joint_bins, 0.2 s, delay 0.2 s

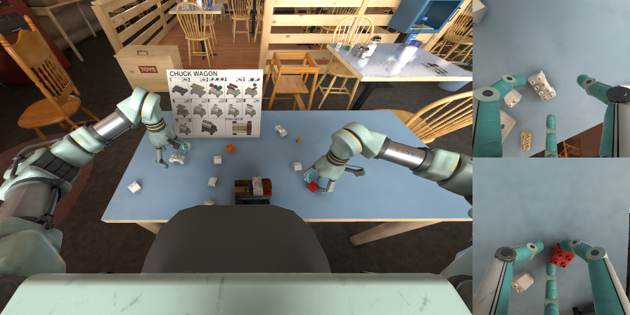R joints 67 62 -80 118 -137 103 73, 405 -316 741, 0 0 -100, -66 76 0, 34, tips 0 -23 147, 22 13 147, -22 13 147. L joints 64 44 -62 98 -152 127 173, 509 265 784, 0 0 -100, -99 16 0, 92, tips 0 54 146, 46 -27 147, -47 -27 147. Torso joints 257. Base. Head 0 52. Camera 101 -1 1286, 62 0 -79, 0 -100 0

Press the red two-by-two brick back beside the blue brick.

128 128 128 128 128 128 128 29 128 128 128 128 128 128 128 128 128 128 128 128 128 128 128 128 166 128 128 128 128 128 128 128 128 128 128 128 128 128 128 128
